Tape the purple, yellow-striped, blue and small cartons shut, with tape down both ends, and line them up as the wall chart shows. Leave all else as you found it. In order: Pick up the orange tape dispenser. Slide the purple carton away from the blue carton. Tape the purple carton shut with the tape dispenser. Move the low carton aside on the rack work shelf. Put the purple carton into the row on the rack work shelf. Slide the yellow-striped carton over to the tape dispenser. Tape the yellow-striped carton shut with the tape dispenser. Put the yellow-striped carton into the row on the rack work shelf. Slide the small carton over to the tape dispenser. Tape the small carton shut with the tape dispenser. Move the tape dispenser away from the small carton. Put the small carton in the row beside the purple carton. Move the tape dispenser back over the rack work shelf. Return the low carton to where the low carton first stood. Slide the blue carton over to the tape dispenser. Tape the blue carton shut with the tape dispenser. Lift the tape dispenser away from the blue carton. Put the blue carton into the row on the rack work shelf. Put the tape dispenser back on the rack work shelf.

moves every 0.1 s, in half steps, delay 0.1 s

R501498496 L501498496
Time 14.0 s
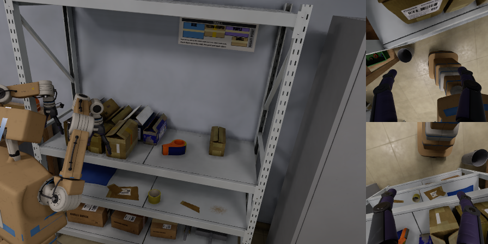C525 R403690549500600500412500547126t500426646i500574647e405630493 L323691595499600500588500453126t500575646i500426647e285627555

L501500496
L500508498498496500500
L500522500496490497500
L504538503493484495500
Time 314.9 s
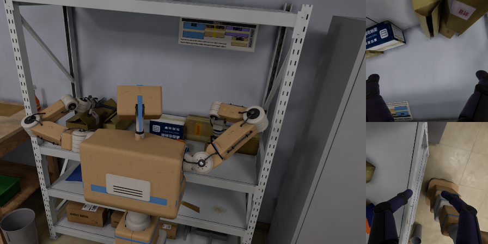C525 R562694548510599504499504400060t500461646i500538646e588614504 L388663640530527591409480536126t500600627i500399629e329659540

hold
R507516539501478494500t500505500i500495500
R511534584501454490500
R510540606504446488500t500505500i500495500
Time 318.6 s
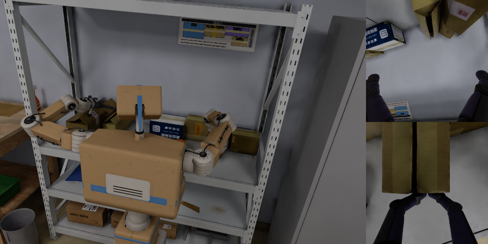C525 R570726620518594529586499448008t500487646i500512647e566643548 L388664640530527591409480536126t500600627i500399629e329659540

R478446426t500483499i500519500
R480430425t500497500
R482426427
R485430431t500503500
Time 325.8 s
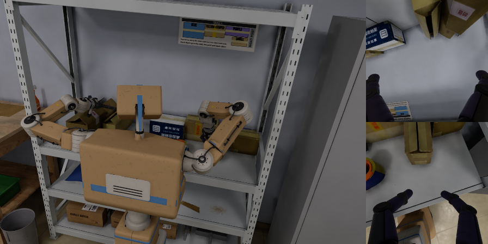C525 R559697588524590537585499448060t500461646i500538647e577617526 L388663640530527592409480536126t500600627i500399629e329659540

done
